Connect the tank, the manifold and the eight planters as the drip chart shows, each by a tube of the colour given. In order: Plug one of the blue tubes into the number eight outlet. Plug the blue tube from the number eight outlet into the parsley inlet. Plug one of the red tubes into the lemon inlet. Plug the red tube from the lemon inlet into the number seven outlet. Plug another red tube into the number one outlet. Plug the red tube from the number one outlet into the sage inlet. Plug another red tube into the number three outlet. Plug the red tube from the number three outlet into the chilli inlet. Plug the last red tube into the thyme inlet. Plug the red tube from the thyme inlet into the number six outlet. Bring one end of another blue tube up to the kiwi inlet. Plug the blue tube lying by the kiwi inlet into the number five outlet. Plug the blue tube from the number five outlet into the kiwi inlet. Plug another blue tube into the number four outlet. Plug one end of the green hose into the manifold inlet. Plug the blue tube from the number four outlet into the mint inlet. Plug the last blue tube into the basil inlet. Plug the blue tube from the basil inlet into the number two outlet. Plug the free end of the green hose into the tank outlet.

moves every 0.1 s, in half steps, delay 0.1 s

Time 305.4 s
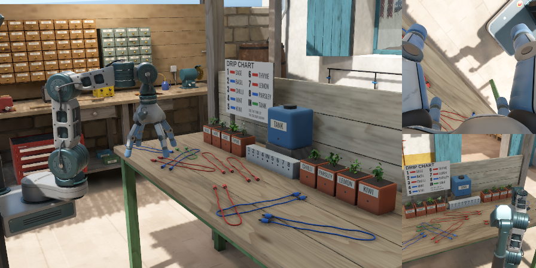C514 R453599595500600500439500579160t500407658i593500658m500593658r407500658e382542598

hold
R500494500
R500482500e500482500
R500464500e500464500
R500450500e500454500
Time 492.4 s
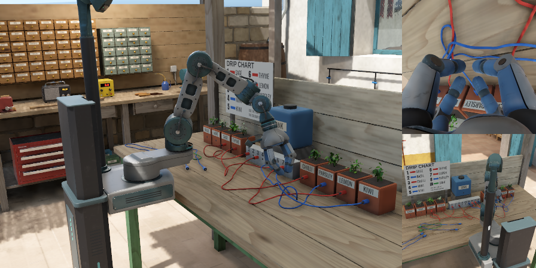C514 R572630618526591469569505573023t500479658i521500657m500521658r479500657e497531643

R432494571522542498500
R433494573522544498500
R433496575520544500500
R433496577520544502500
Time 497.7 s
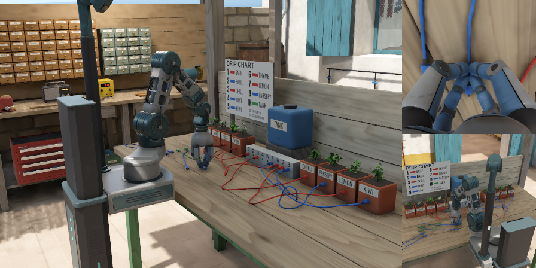C514 R497651709500600500586500449006t500488659i513500659m500513659r487500659e462531678

R500460500
R500474500
hold
hold
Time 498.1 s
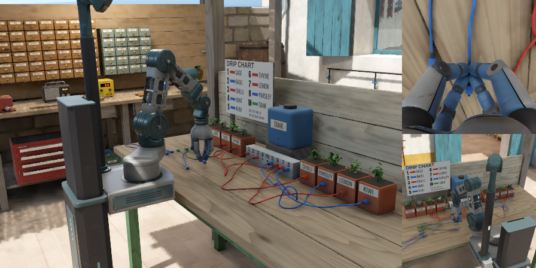C514 R497644708500600500586500449006t500488659i513500659m500513659r487500659e458529674

hold
hold
hold
hold
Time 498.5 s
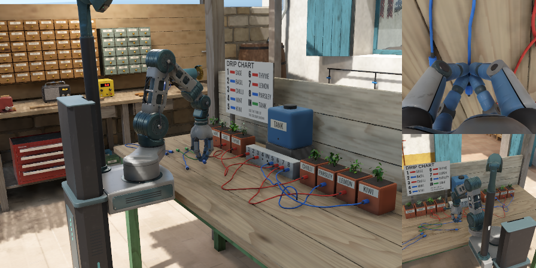C514 R497644709500600500586500449006t500488659i513500659m500513659r487500659e458529674

R495478492500494500500
R493454487500488498500
R494434478500474498500
R498424474500460498500
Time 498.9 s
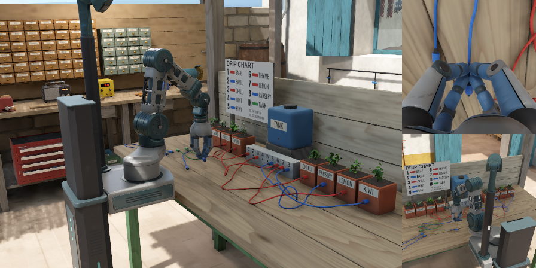C514 R496641708500600500588500452006t500488659i513500659m500513659r487500659e454528670

R505420469500448498500
R512424463500440498500
R532440459500436498500i491500496
R548458457498434498500t500507496i490500495m500490495r510500495
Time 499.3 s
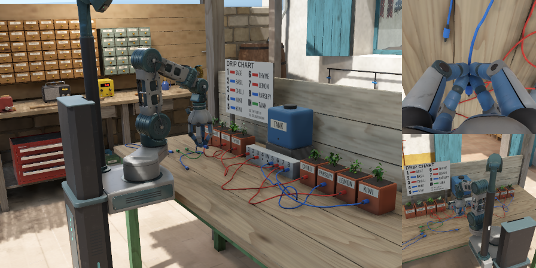C514 R497623701502600502599498487006t500488659i512500659m500513659r487500659e444527659

R560482460498432498500
R567504463498432498500
R569522467498432498500e555496507
R570532471498432496500
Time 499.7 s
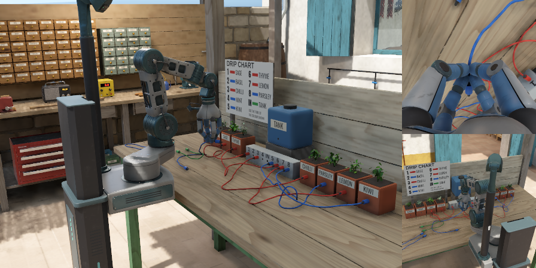C514 R507618693503600502595496530005t500489658i512500659m500513659r487500659e450527655

R568540479498432496500
R569544487498434496500
R572550495498436496500
R574556501498440496500
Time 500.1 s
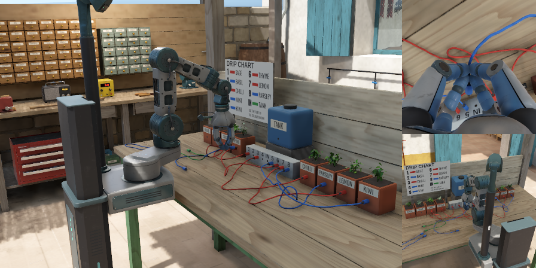C514 R524626688503600502564496576005t500489658i512500659m500513659r487500659e465527657

R573560509498448496500
R570562517500460498500
R565554526500476498500
R561542528
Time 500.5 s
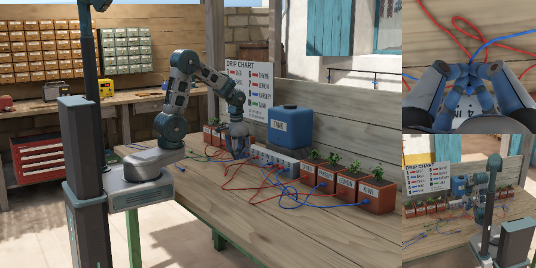C514 R539639689504600502531497595005t500489658i512500659m500513659r487500659e485530662

R551526525i490500495
R536514519
R519506510i491500496m500491496r509500496
Rt500506498r508500496
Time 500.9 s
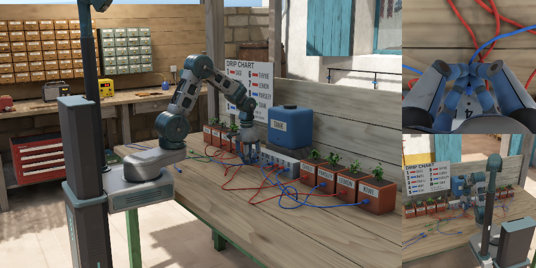C514 R550645694504600502527497596005t500489658i512500659m500513659r487500659e497536667

R500498502502500498500
hold
R500500500
Rt500506497
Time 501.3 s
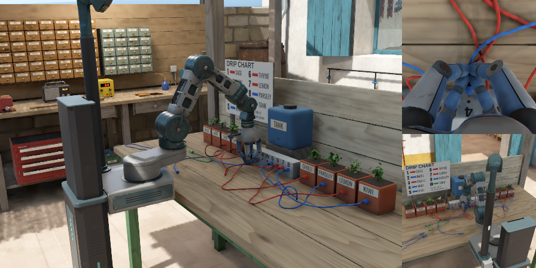C514 R551645695505600503527496596005t500489659i512500659m500513659r487500659e497536667

hold
R506498501500498502500
R515494505498496504500
R518494504496496504500
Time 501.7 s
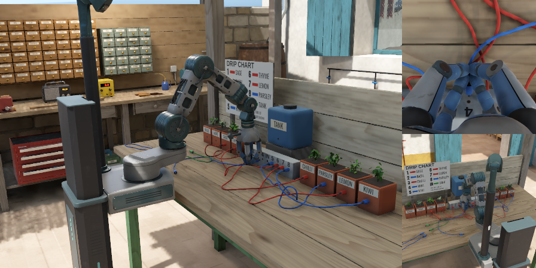C514 R551645695505600503527496596005t500489659i512500659m500513659r487500659e498536667

R515498505498498502500
R512500503
R510498503
R508498503
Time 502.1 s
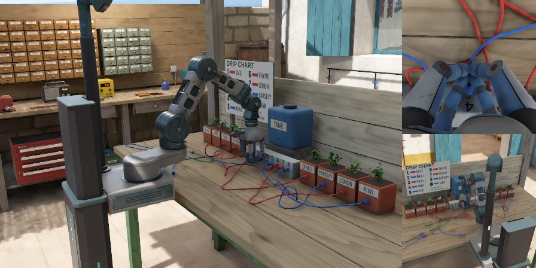C514 R554645696502600501525498597005t500489659i512500659m500513659r487500659e501538668

hold
hold
hold
R504502504502500498500t500507497i489500495m500489495r510500495
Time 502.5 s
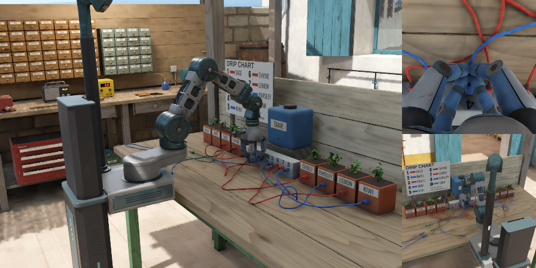C514 R555644696502600501525498597005t500489659i512500659m500513659r487500659e501538668

R509504505502500496500t500510494i485500492m500485492r514500492
R511502507502500496500t500511494i483500491m500483491r516500491
R511500507502500496500t500512493i482500490m500482490r518500490
R513498507504500496500
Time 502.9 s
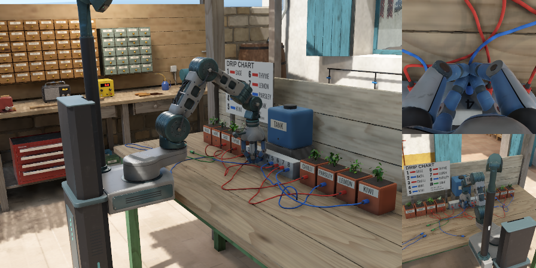C514 R556645697504600502525497597004t500490658i512500659m500513659r488500659e501538668

R515498509504500496500t500511494
R519500508502500496500
R517500510
hold
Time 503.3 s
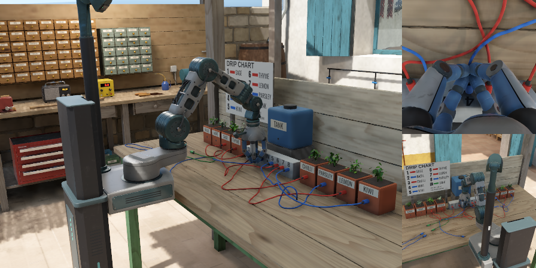C514 R557645698505600503525496597003t500490658i512500659m500512659r488500659e502539668

R515500507
hold
hold
R504500500t500517490i472500482m500473483r526500483
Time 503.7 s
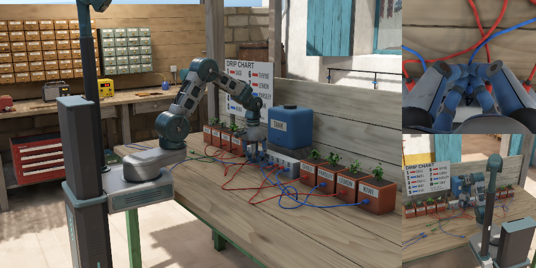C514 R557645698505600503525496597003t500490658i512500659m500512659r488500659e502539669

R496500496t500521487i467500477m500468478r531500478
R496500496t500513491i476500484m500477485r523500485
Rt500499497i494500494m500494494r505500494
Rt500489500i508500498m500507499r493500499
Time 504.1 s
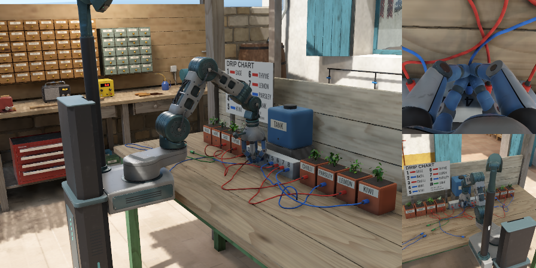C514 R557645698506600503525495597002t500491657i512500659m500512658r488500658e501538668

Rt500488501i510500499m500509499r491500499
Rt500488502i510500500m500509500r490500500
Rt500495501i509500501r494500501
Rt500499500i503500500m500502500r498500500
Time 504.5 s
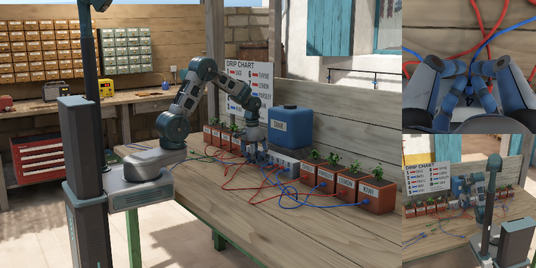C514 R557645698506600503525495597021t500479657i520500657m500520657r480500657e501538668

R496496498t500501500i499500500r501500500
R486480499m500499500
R468464501t500501500
R441454512500498500500
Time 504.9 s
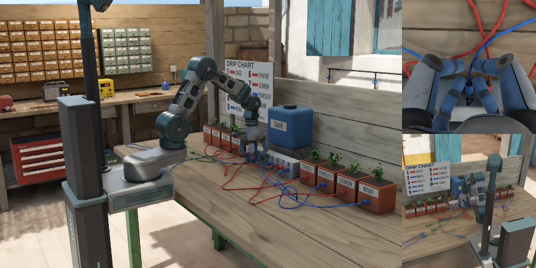C514 R556643697506600503525495597024t500478658i522500657m500522657r479500657e499537667

R416454522500492500500
R405464537498476500500
R408478547496460500500
R415484556494448503500
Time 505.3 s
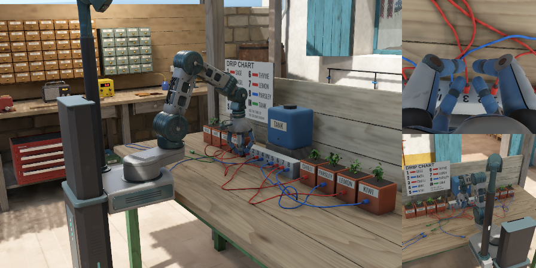C514 R540634702507600504517495598023t500479658i521500657m500521657r479500657e484531666

R419484558494442503500
R421486558496438502500
R425488555496436500500e464498518
R429490555496434500500
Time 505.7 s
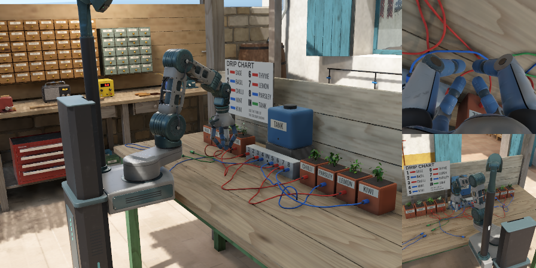C514 R522631714505600503476499597023t500479658i521500657m500521657r479500657e475529668

R429490555496432502500
R433490553496432502500
R433492553496432502500
R431492557498432502500
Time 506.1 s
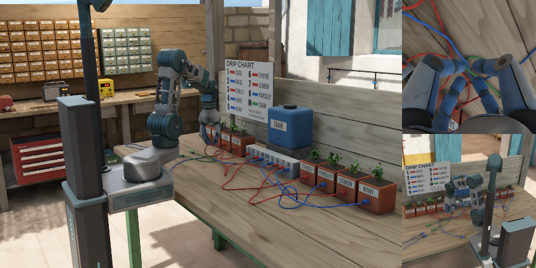C514 R507629725503600501432501573023t500479658i521500657m500521657r479500657e469529672

R433494559498434502500
R433494561498436502500
R432494563498438502500
R428494563500442502500
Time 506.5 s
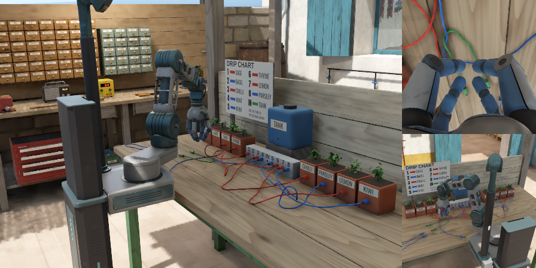C514 R492627738501600500405501532023t500479658i521500657m500521657r479500657e466530678

R428494563500446502500
R433494561500456500500
R443494556500470500500
R454494543500484502500
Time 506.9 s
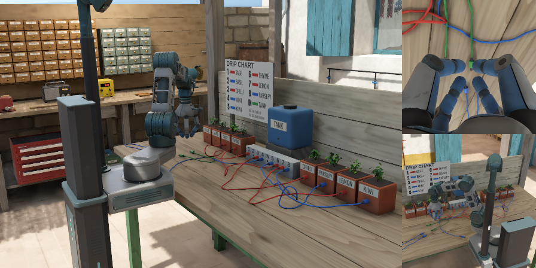C514 R477626751501600500400501492023t500479658i521500657m500521657r479500657e462533686

R467496529
R483498516
hold
R500498500
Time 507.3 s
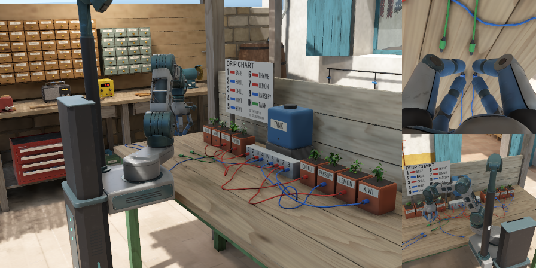C514 R469625758500600499401500485023t500479658i521500657m500521657r479500657e459535691

hold
hold
hold
R513522485500504500500
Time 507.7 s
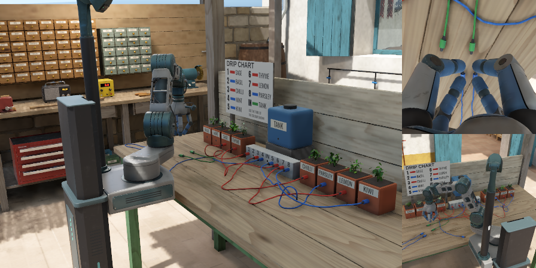C514 R469625758500600500401500485023t500479658i521500657m500521657r479500657e459535691

R523546470500508500500
R530568461500514500500
R531578463502516500500
R525580471502512500500
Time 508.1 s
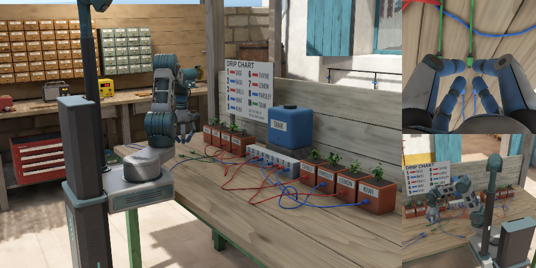C514 R474636752500600500400500493023t500479658i521500657m500521657r479500657e461535691

R516570480
R507554489
R501540494500500498500
R500532498
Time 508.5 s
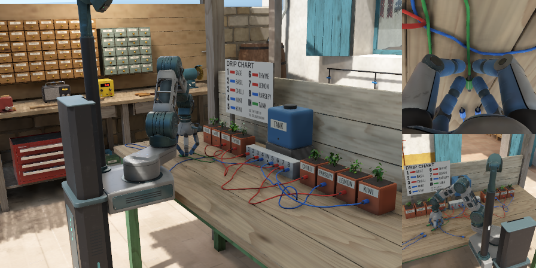C514 R477650749500600500400500496023t500479658i521500657m500521657r479500657e465538694

R498528498e496508518
R500518498e495504511
Rt500504500i496500500m500496500r504500500
hold
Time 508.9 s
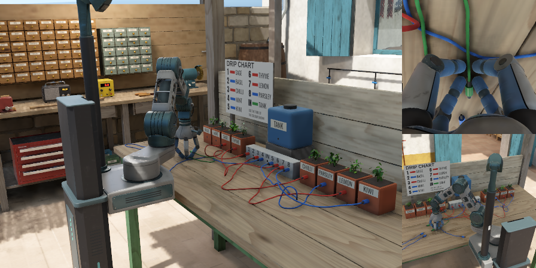C514 R477653748501600501400501497022t500479657i521500657m500521657r480500657e465539697

Rt500505500r504500500
Rt500504500i496500500m500496500r504500500
Rt500504501r504500501
Rt500504500i496500500m500496500r504500500
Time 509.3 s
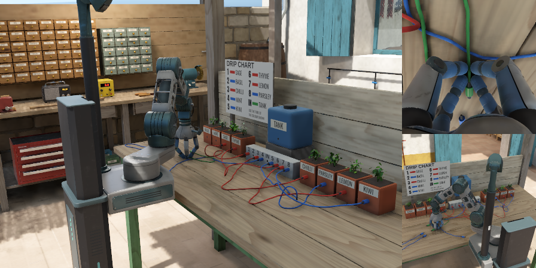C514 R477653748501600501400501497013t500484657i516500657m500517657r484500657e464539697

Rt500505500i496500500m500496500r505500500
Rt500506500i495500500m500495500r506500500
Ri494500500m500494500
Rt500503499i493500499m500493499r507500499
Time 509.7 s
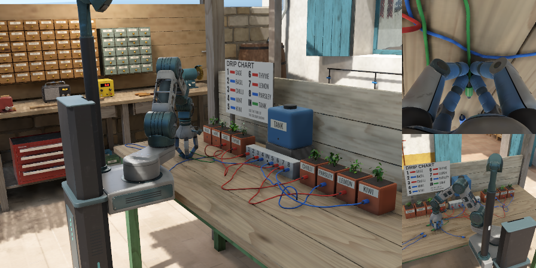C514 R477653748501600501400501497011t500486659i516500658m500516658r486500659e464539697

Rt500502498i492500498m500494498r509500498
Rt500506497i494500497r506500497
R498514498t500508497i491500496m500492496r509500496
R498506498r509500495
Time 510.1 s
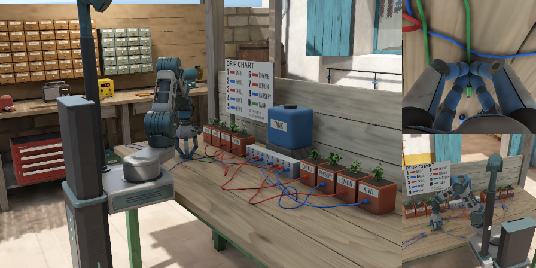C514 R477653748501600501400501497009t500487659i515500659m500515659r487500660e464539696

R498494498
R496482498m500492496
R498468500
R498460500
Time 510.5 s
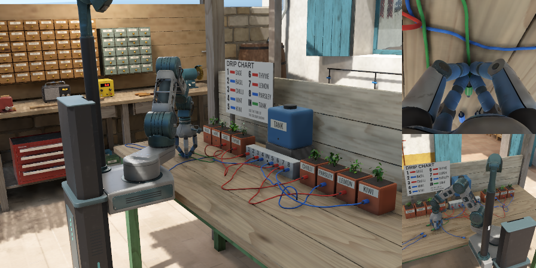C514 R477650748500600500400500496008t500488659i515500659m500515659r487500659e464538695

R500460500
R500474500
hold
R500500500
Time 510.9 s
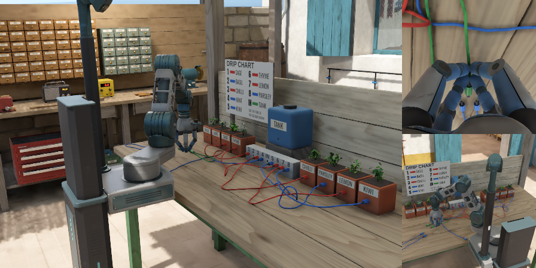C514 R477644748500600500400500496008t500488659i515500659m500515659r487500659e463535691

hold
R498498500
R485484509
R470464521500502500500
R458440524500512500500
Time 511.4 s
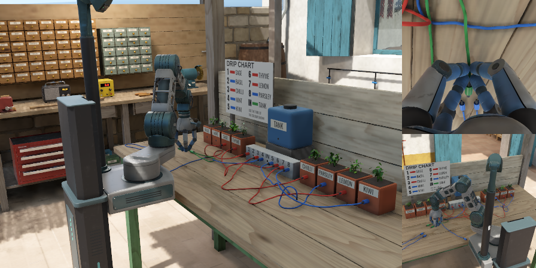C514 R476643748500600500400500497008t500488659i515500659m500515659r487500659e462535691

R455422514500520500500
R468414485502526498500
R489416453502532498500
R515436424502536498500
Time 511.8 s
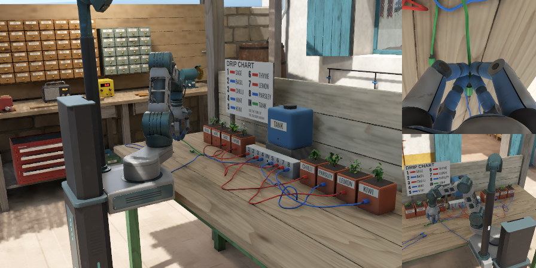C514 R467627751501600501400501509008t500488659i514500659m500515659r487500659e456532685

R533458408500538498500m500491496
R545474405500540500500t500507496i491500495r509500495e494488412
R551484405500542500500i490500495m500490495r510500495
R555490406502544498500
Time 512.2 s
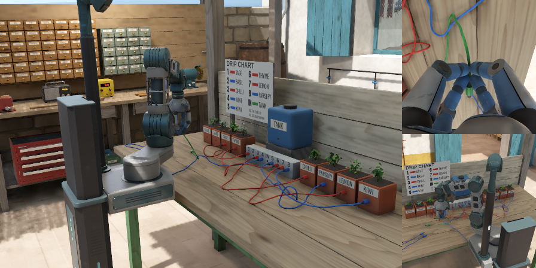C514 R473616733503600502407502536007t500488659i514500659m500515659r487500659e455527666

R557492408502546498500
R557494408502546500500
R557498408502546500500
R557502408502548498500
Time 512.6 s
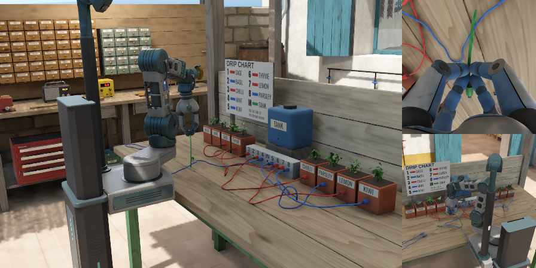C514 R483615716505600504421501562007t500488658i514500659m500514659r487500659e453528649

R558504410502548498500
R560504414502546500500e479510472
R564506415502546500500
R564510417502546500500t500506497i492500496m500492496r508500496
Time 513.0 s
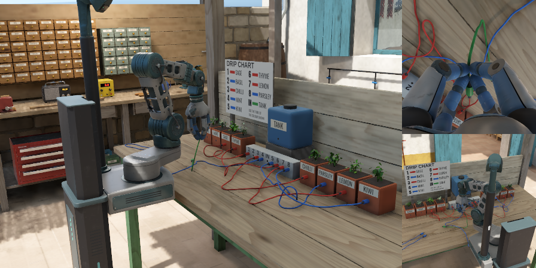C514 R497615695507600505451499587007t500488658i514500659m500514659r487500659e448531639

R564512415502544500500
R568510415504544500500
R570510417504542500500
R575514422502540500500
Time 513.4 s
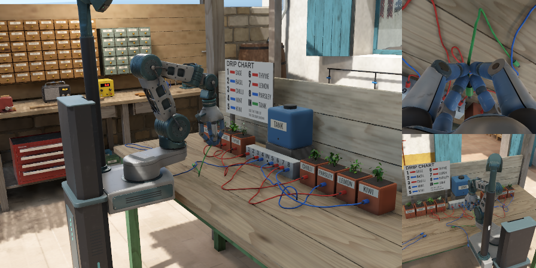C514 R512617677508600505482496598007t500488658i514500659m500515659r487500659e448531637

R578518432502538500500
R584530454502536500500
R585544482502532500500
R575554529502528500500r509500496
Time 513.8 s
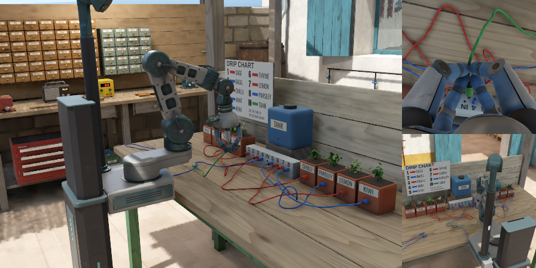C514 R528622663508600505511494599007t500488658i514500659m500514659r487500659e460528640

R561558567502522498500t500507497i491500496m500491496
R546562584502512498500i490500495r510500495
R542564584
R547560572
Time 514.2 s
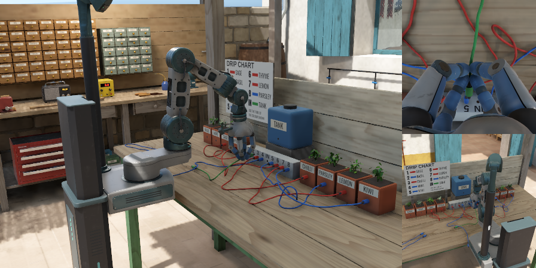C514 R542634673508600505527493596007t500488659i514500659m500514659r487500659e482527649

R550548558
R544530542
R533514527
R518504516
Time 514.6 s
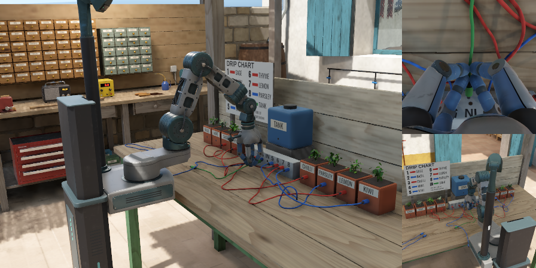C514 R552644685508600505528493596007t500488659i514500659m500514659r487500659e497533658

hold
hold
hold
hold
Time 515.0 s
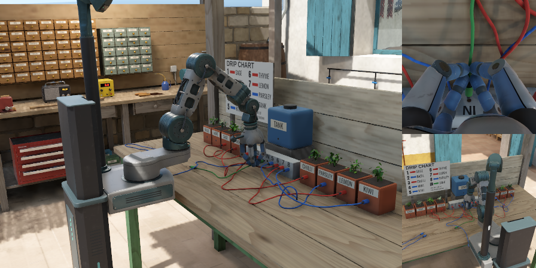C514 R554645686509599505527493596007t500488659i514500659m500514659r487500659e499534659

R509498505495498509500
R515498509492496517500
R517500506493498513500
R513500505496500504500
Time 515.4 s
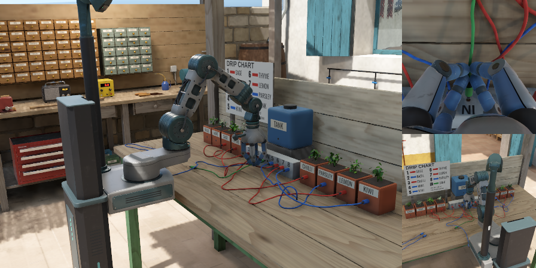C514 R556645687503600502526497597007t500488659i514500659m500514659r487500659e502536661

R510500503
R511500505
hold
hold
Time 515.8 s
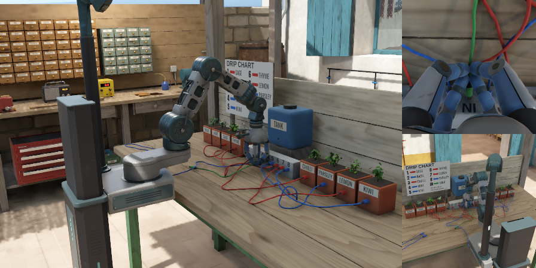C514 R558645688501600500526499597007t500488659i514500659m500514659r487500659e505538662

Rt500506497i492500496m500492496r508500496
hold
hold
R504502502502500498500
